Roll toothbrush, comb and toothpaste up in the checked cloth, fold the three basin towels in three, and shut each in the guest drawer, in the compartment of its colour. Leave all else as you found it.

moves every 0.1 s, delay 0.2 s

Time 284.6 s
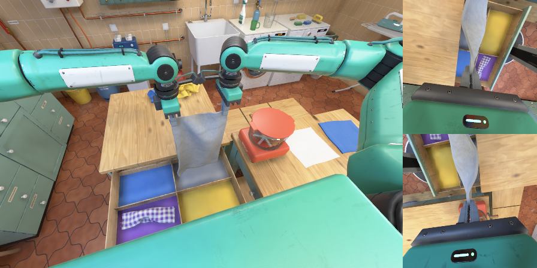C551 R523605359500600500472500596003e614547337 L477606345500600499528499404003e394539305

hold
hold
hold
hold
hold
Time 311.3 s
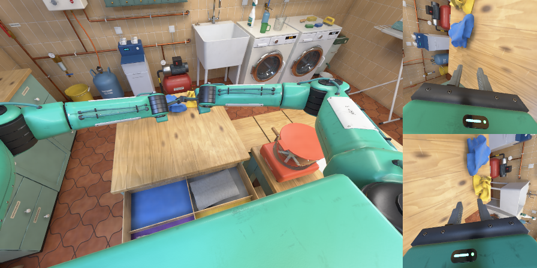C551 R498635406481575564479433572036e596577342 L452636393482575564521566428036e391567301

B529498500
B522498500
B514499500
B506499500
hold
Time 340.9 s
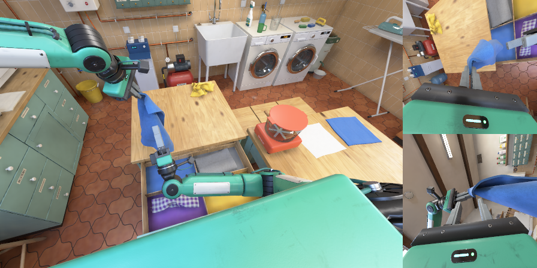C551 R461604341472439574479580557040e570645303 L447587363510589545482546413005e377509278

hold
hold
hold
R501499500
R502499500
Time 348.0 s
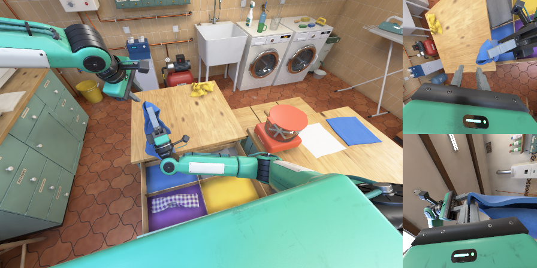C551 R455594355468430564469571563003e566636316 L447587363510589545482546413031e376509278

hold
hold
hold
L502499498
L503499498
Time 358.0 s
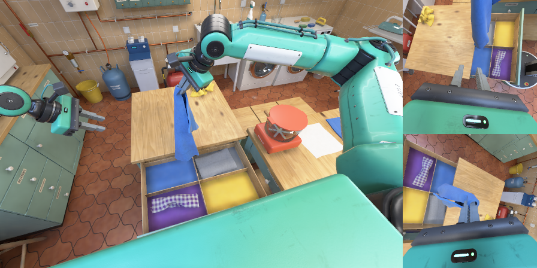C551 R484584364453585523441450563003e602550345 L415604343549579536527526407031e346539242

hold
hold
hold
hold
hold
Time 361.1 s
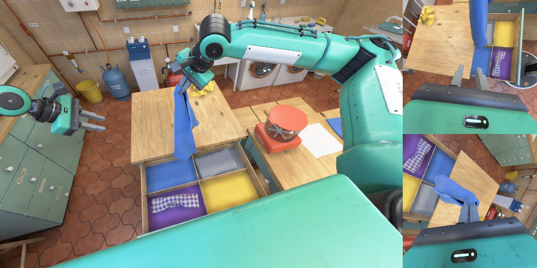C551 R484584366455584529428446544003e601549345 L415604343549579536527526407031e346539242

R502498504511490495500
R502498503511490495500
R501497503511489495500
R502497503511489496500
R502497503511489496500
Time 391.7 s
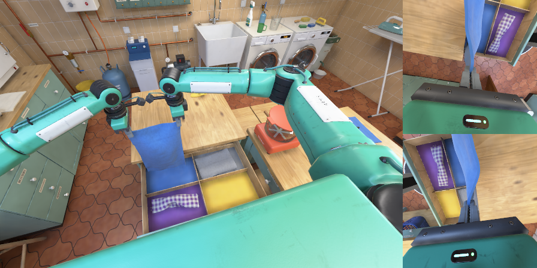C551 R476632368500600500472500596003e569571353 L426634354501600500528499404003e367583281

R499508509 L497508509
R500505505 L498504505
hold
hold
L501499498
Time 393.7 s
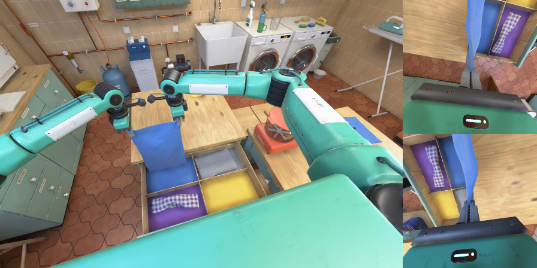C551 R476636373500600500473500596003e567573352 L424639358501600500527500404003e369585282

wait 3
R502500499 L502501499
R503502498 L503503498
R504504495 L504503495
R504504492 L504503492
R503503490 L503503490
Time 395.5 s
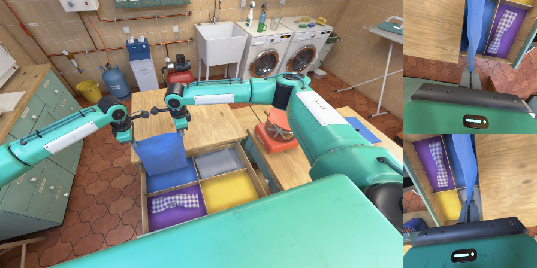C551 R480643362500600500473500596003e571576351 L428646348501600500527500404003e366589277

R504512486503500501500 L505513486503500501500
R505513486504500501500 L505513486504500501500
R505513487504501501500 L505513487504501501500
R504512489503501501500 L504512488504501501500
R503510490503500501500 L503510490503500501500
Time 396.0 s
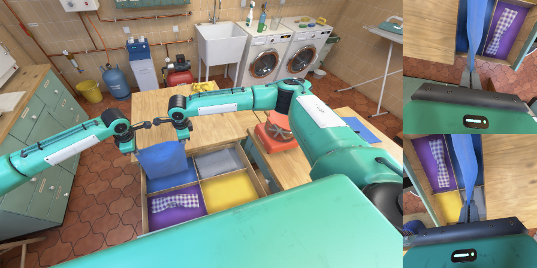C551 R481650355499600504473496596003e574580350 L430652341499600504527504404003e365592273

R502505493 L501505494
L501501498
hold
hold
hold
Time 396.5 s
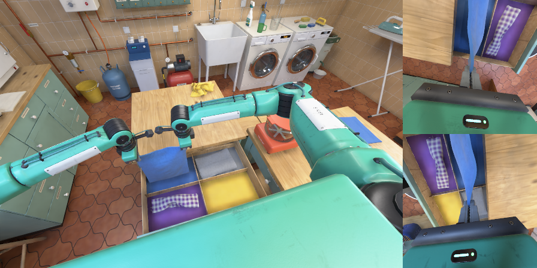C551 R483654352498600508473491596003e575582350 L431657338498600508527508404003e364594270

hold
hold
hold
hold
hold
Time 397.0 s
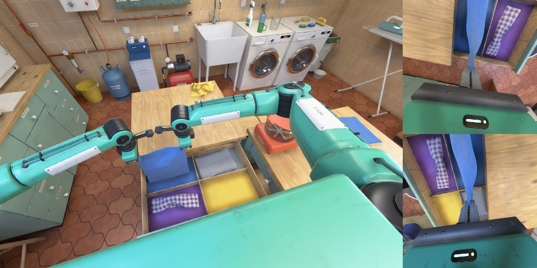C551 R482654352498600508473491596003e575582350 L431657338498600508527508404003e364595270

hold
hold
hold
hold
hold
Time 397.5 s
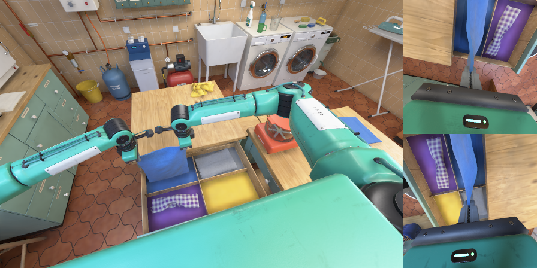C551 R482654352498600508473491596003e575582350 L431657338498600508527508404003e364595270

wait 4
R500505500502500500500 L500504500502500501500
R499511501503500501500 L499509501504501501500
R498517501505501502500 L498516502505501501500
R497520502506501502500e495509498 L497520503506501502500
R497523502507501502500e494510498 L497522504507501502500
R497523504507501502500 L497522505507501502500
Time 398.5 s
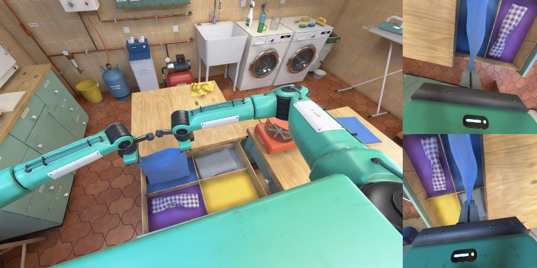C551 R482660352496599513474486596003e575585349 L430662339497599513526513404003e364596269

R498523506507500502500 L497522507507500502500
R498521510507500502500 L497521509507500502500
R498521511507500502500 L497521510507500502500
R498521511508500502500 L497520511508500502500
R497520512508500502500 L496521512508500502500
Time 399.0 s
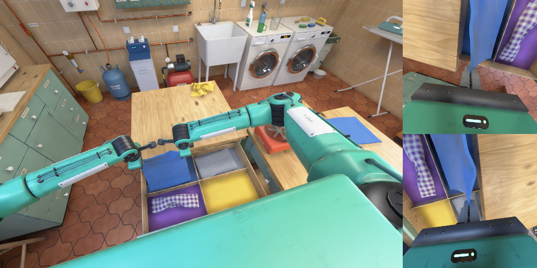C551 R480672356494597525475474593003e572590348 L428674343493597525525526407003e365602267

R498520512507500502500 L497520512508500502500
R497520512507500502500 L497520511507500502500
R497520511508500502500e493511496 L497520511507500502500e507509501
R498520509508500502500e493511496 L498521509508500501500e507509500
R499521506507500502500e495513494 L499521506508500501500
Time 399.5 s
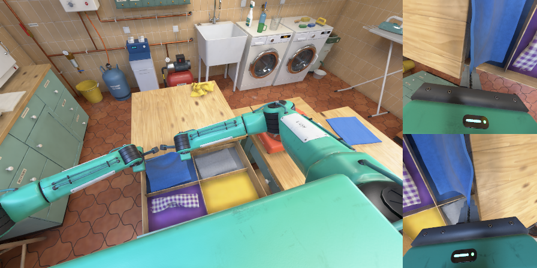C551 R478684363490592538476461589003e570597345 L426686350490592537523539411003e368608266

R500522502507500502500e495516493 L500522502507500502500
R500522500507500502500e495517492 L501523500507500502500
R501523499507500502500e495517491 L501522500507500502500
R501522500507500502500 L500521499507500502500
R500518499506500502500 L501517499506500502500
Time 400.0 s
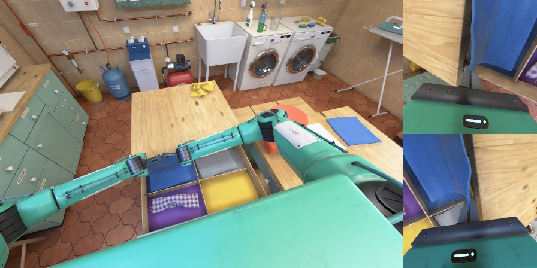C551 R477696366487586549478449583003e567605342 L426699352488586549522550417003e372614264

R500513498504500501500 L502512499504500501500
R501506499502500501500 L501506499
L500501499501500500500
hold
hold
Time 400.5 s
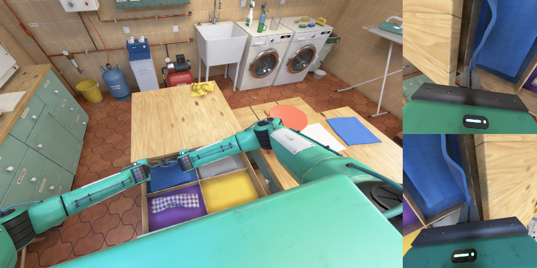C551 R477704366486582555479443579003e565611338 L426706352486582555521557420003e375620262

hold
hold
R501499500 L500499500
hold
hold
R500499500
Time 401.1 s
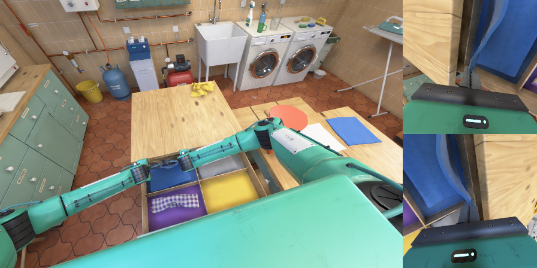C551 R477704366485582555479443579003e565611338 L426706352486582555521557420003e375620261

hold
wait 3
R501503497501500500500 L501502497501500501500
R502507495502499500500 L502507494502500501500
R503512492504499501500 L503512491503499501500
R504516491504499501500 L503515489504499501500
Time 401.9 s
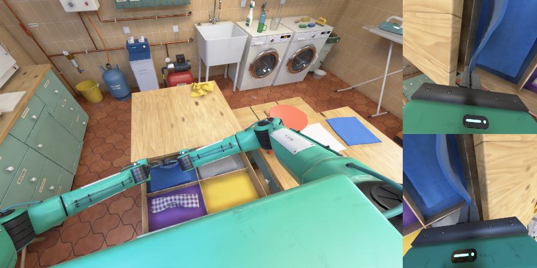C551 R477704366485582556479443579003e565612338 L426707352486582555521557421003e375620261

R504518489504499501500 L504517488505499501500
R504518489504499502500 L505517488505499501500
R504519488504500501500e496513491 L505517488504499501500
R503518488503500501500 L504517488503500501500
R503517487502500501500 L503517487502500501500
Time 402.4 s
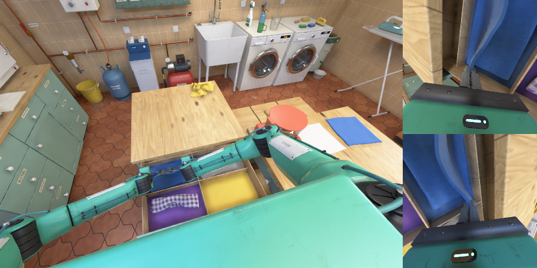C551 R479713361483578560479437575003e565618334 L427715347484578560521563425003e379627256

R505517486 L504517487
R505517486502500500500 L504518486502500501500
R504516487 L504516487e507507495
R503513489502500501500 L503513489
R502509492 L503508493501500500500
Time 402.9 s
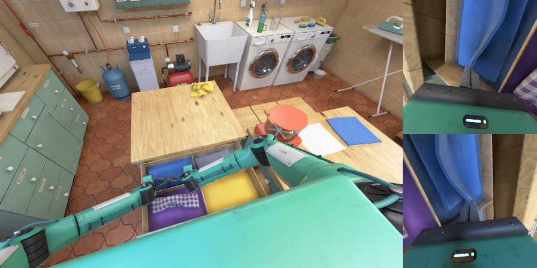C551 R481723355482575563479434572003e564625328 L429725340482575563521566427003e383632251

R502504496 L502505495
hold
hold
hold
R501499499500500500514 L500498500500500500514
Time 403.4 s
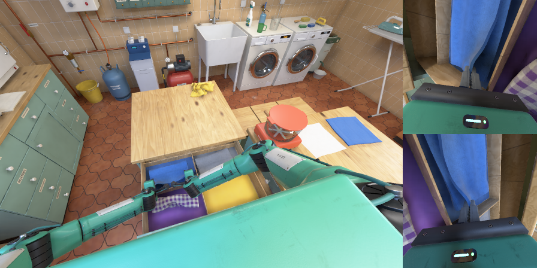C551 R482727351482574564480433571003e563628325 L430729337482575564520567428003e384634250

R501499499500500500513 L500499499500500500513
L500499499
hold
hold
hold
R501496497 L501495497
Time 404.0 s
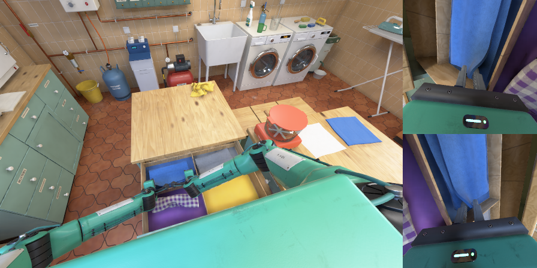C551 R482727351482574564480433572016e563628325 L430729337482575564521566428016e384634250

R502491494499500500500 L502491494499500500500
R503486491e505493507 L503486490
R503482488498500499500 L504482489498500500500
R503478488497500499500 L504479488497500499500
R503475490497500499500 L504474490497500499500
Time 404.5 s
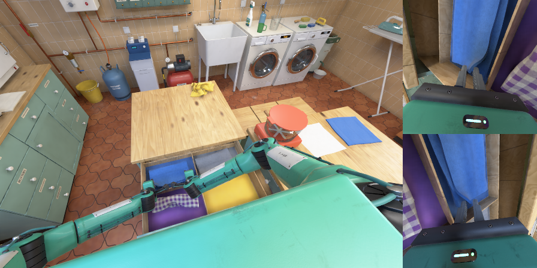C551 R482723348482575563480434572016e565626327 L431725334482576563521565427016e382633249

R503468492496500499500 L503467492496500499500
R503460494494500498500e511478516 L502460494494500498500e482480506
R503457494493500498500e509475517 L502457494493500498500e481477508
R502457494493500498500e509476516 L502456494493500498500
R501456493493500498500e508477515 L502456494492500498500
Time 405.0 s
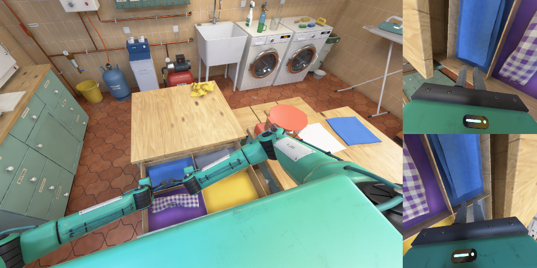C551 R484706344484581557478441578016e571619333 L432708330485581556522558422016e374626248

R501457494493500498500e506477513 L502457495493500498500
R501465495494500498500e504481510 L502465496494500499500
R502475497496500498500e503487507 L501476496496500499500
R501487498498500499500e501493504 L501487498498500499500
R500495499
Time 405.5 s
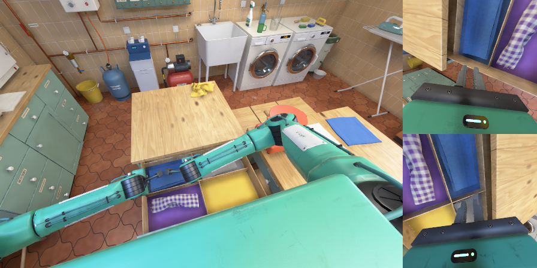C551 R484686341487588546476452584016e575607340 L433687327487588546524548415016e366616251

hold
L501499499
R501498500500500500520 L501498500500500500520
R504492507501500501500 L504492506501500501500
R507485515502500501500 L507483514502500501500
R512476525503500501500 L511474524503499501500
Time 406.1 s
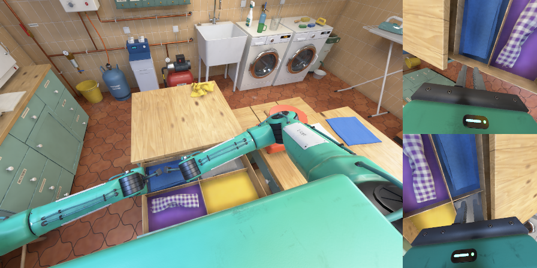C551 R485683341488588545475453585024e576605341 L433685327488589545524546415019e365614251

R515470532504500501500 L515467530504499501500
R517467535504500501500 L516463533504500502500
R516467535504500501500e522472506 L516463533504500502500
R516468535504499501500 L516466534504500501500
R516470536504500501500 L517470536504500501500
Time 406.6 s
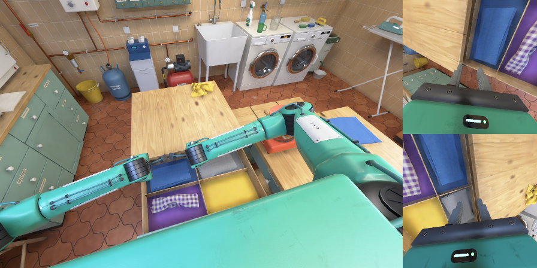C551 R490671355486585550476448582036e585596343 L439671340486586550524552418036e369613262

R516474539503500501500 L520474539504501501500
R515477541503500501500 L523477541503502500500
R516479541503500501500 L523479540502502500500e524490533
R516478540503500501500 L523478539503502501500e525488532
R516477540 L522477539503502501500
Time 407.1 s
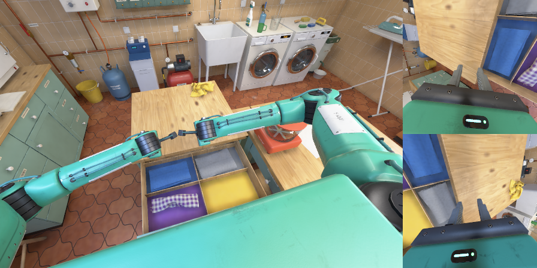C551 R499656376484582555477443578036e596583344 L449656361485582555522557421036e379610278

R516477540502500501500e509481500 L522477539503502500500
R515477540503500501500 L522478540503502500500
R515478539503500500500 L523478540503502501500
R516479539502500500500 L523478540502502501500
R515479538502500501500 L521478538502502500500
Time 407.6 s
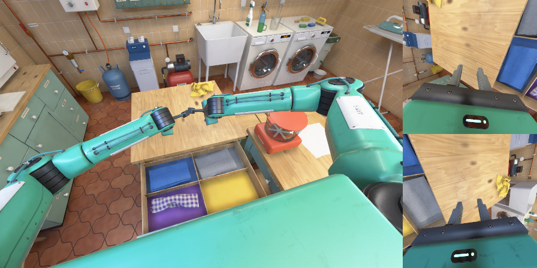C551 R507644398483579559478439576036e603573343 L461645383486579559519561423036e394603294

R512481531502500501500 L517482530503502500500
R508486521502500500500 L512487521
R503492510 L505493510
hold
hold
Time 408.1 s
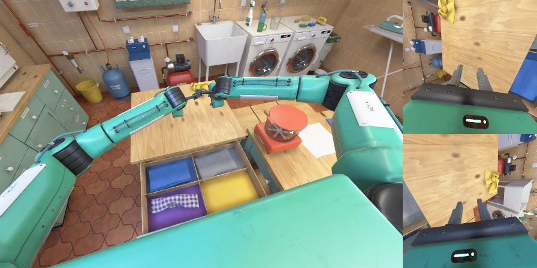C551 R514635416482577561478436574036e605569342 L471636401487577562515563424036e408597304

L499499498
hold
hold
R499499498
L499499498
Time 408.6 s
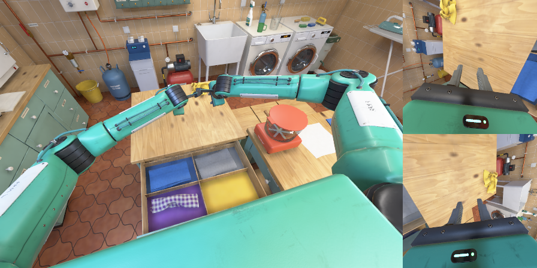C551 R514634417482577561478436574036e605569342 L472635402487577563515564425036e409596305

R498499498
hold
L499499498
hold
B502499500
B508495500
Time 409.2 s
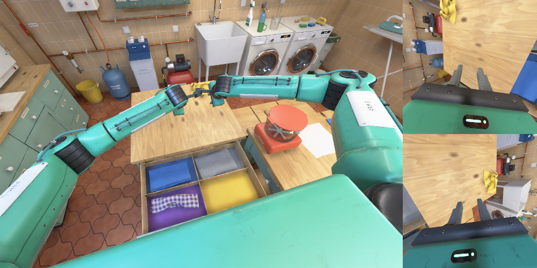C551 R514635417482577561478436574036e605569342 L471635402487577563515564425036e409596305

B516490500
B524485500
R501502502 B532480500
B539475500
B544472500
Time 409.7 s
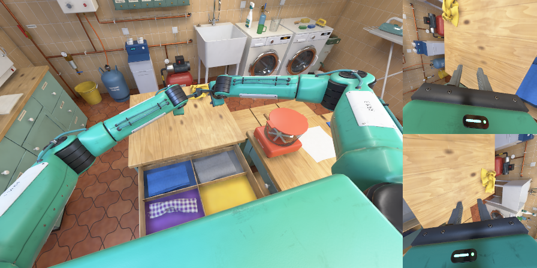C551 R514634418482577562478436573036e604569342 L471635403488577563515564425036e409597304

B548470500
B550469500
B550469501
B550469501
B548471500
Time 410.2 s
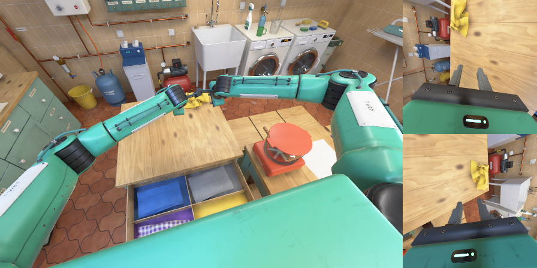C551 R514635417482577561478436574036e604569339 L471635402487577563515564425036e408596302

B543473500
B537476500
B531480500
B524486500
L498498497 B516491500
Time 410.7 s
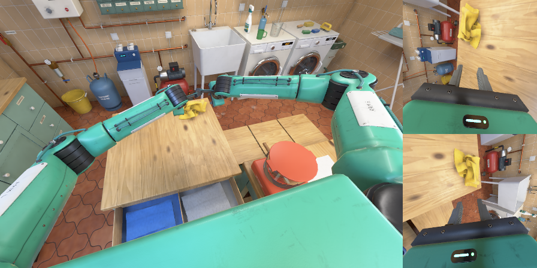C551 R514635416482577561478436574036e604568339 L471635401487577562515564424036e408596302

B507496500
hold
hold
hold
hold
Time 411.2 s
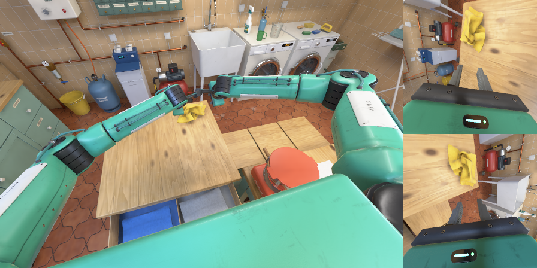C551 R514634416482577562478436574036e605568342 L471635401488577563515564425036e408596304

hold
hold
hold
hold
hold
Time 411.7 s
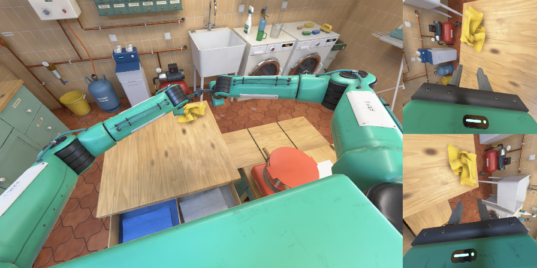C551 R514635417482577561478436574036e605569342 L471635402487577562515564424036e409596304

hold
R499503499e497505501 L499503499e502504501
R499510499e497512501 L499510499e502511501
R499518498e497520501 L499518498e502519500
R499523499e497523501 L500524498e503522500
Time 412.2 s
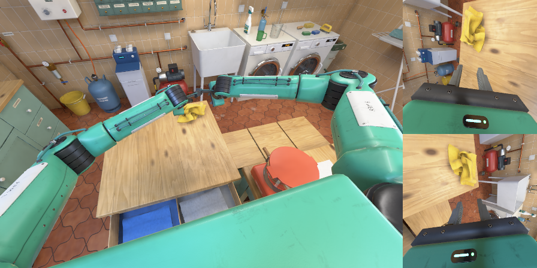C551 R514635417482577561478436574036e605568342 L471635402487577563515564425036e408596305

R499523499e497523501 L500523499e503522500
R500520498e498521501 L499519499e502520501
R500519498e498521501 L499519499e501520501
R499520498e497522501 L499520498e502521501
R499519499e497522501 L499519498e502521500
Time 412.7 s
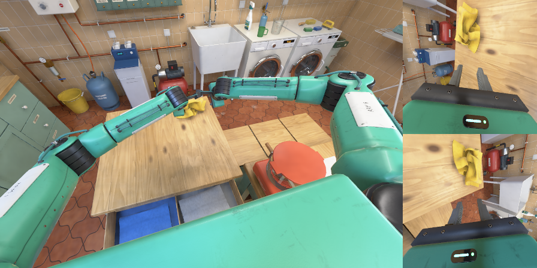C551 R514636417482577561478436574036e605568342 L471637402487577563515564425036e409596304

R499517499e498520501 L499516499e502519501
R500512499e499517501 L499512499e501517502
hold
hold
R499497498
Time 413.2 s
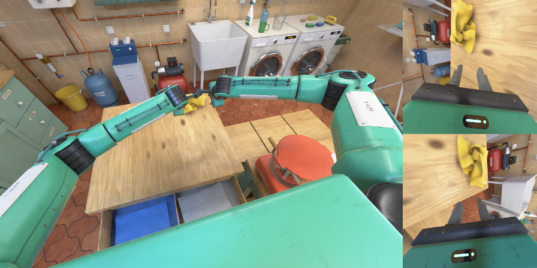C551 R514635417482577561478436574036e605568342 L471635402487577563515564425036e409596305

hold
hold
hold
Re494491504
Re492478506
Re491474506
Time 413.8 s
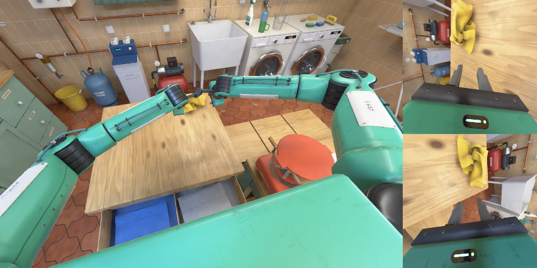C551 R514635417482577561478436574036e605569342 L471635402487577563515564425036e409597305

Re489474506 Le502499501
Re487474506 Le502499501
Re487476505
Re489484504
hold
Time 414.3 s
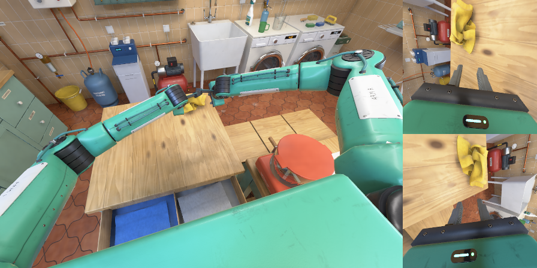C551 R514635417482577562478436573036e601555345 L471635402487577563515564425036e408596305

hold
hold
R494505499502500500494 L497499498501502500500
R488511500503500501500 L493500497502504500500
R479519501505500502500 L489502495503506500500
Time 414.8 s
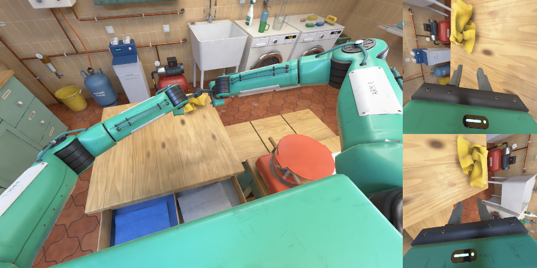C551 R514635417482577562478436574036e599551346 L471635402487577563515564425036e408596305

R474525503508500502500 L486502494503509500500
R472529503509500502500e471531509 L485502494504510500500
R472529503509500503500 L484502493504510500500
R472528503509500503500 L485502493504509500500
R473528504508500503500 L485502493504509500500
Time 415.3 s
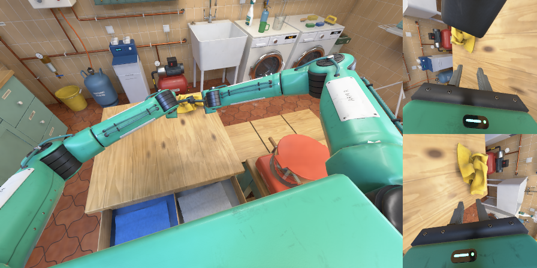C551 R504646419480569569480428566030e590562349 L466636400496574568506568427036e399598300

R472528504508500503500 L485502494504510500500
R473527503508500502500 L486502494504509500500
R479522502507500502500 L489502494503507500500
R486514501505500502500e479519499 L493501495502505500500
R493506500503500501500 L496500497501503500500
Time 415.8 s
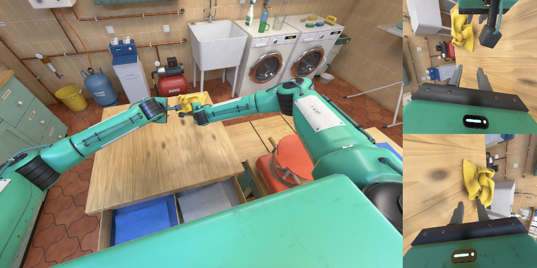C551 R489662421477557579484418555030e576581350 L458638397508568573493573432036e387599292

hold
R501499499
L501499499
hold
hold
